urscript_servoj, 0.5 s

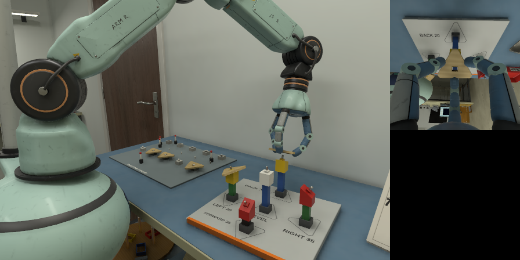R joints 28 42 81 -10 71 89, 432 -288 142, -35 -3 -94, -35 -92 16, 39, tips 0 -28 147, 24 14 147, -24 13 147. Torso joints 322. Base. Camera -153 -591 348, 66 72 -23, 73 -68 -4
servoj([0.4946, 0.7406, 1.4089, -0.1730, 1.2377, 1.5472])
rq_move(185)
set_thumb([0.000, -0.028, 0.147])
set_index([0.024, 0.014, 0.147])
set_middle([-0.024, 0.013, 0.147])
set_torso([0.322])
set_base([0.000, 0.000, 0.0000])

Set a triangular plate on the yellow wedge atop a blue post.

servoj([0.5042, 0.7365, 1.4507, -0.1679, 1.1760, 1.5390])
rq_move(212)
set_thumb([0.000, -0.021, 0.144])
set_index([0.012, 0.007, 0.142])
set_middle([-0.014, 0.008, 0.143])
